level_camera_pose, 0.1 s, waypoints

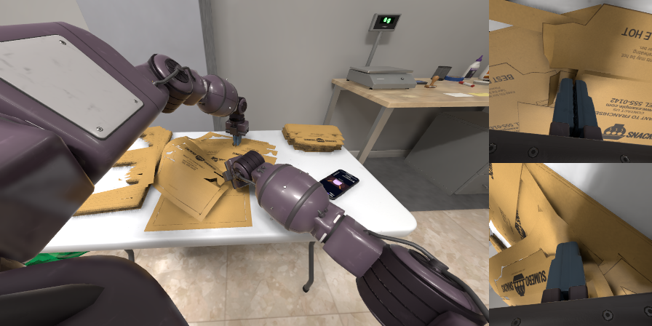R -47 398 449, -36 72 60, 36 70 -62, 0. L -33 392 688, 0 100 0, 93 0 -36, 2. Camera 416, 0 60 80, 100 0 0
R488600362464572560536570438000 L492598422500600500593500464002

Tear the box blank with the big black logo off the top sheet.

R488601362463572558537569437000 L492598422500600502594500465016
